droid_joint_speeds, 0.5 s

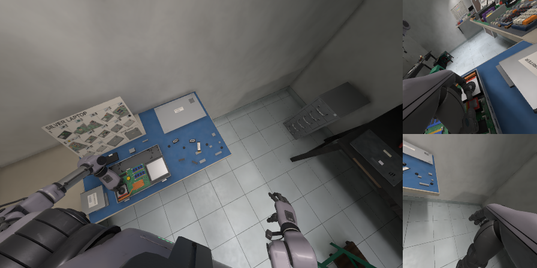R joints -52 27 136 1 -46 27, 230 -330 976, 0 0 -100, 100 0 0, 96, tips 15 -12 123, 26 105 124, 5 106 125, -16 106 122, -40 102 103. L joints -39 53 88 86 -75 -140, 65 505 832, 0 0 -100, 54 84 0, 9, tips 16 -28 109, 22 -59 110, 5 -44 64, -12 -42 57, -28 -39 53. Torso joints 622. Base. Head 19 69. Camera 213 18 1709, 34 12 -93, 32 -95 0

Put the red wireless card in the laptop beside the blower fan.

[0.00, 0.01, 0.00, 0.00, 0.00, 0.01, 0.00, 0.000, 0.000, 0.000, 0.000, 0.000, 0.000, 0.000, 0.000, 0.000, 0.000, 0.000, 0.000, 0.000, 0.000, 0.000, 0.13, -0.15, -0.11, -0.20, -0.11, -0.03, 1.00, 0.000, 0.000, 0.000, 0.000, 0.000, 0.000, 0.000, 0.000, 0.000, 0.000, 0.000, 0.000, 0.000, 0.000, 0.000, 0.000, 0.000, 0.000, 0.000, 0.00, 0.00]
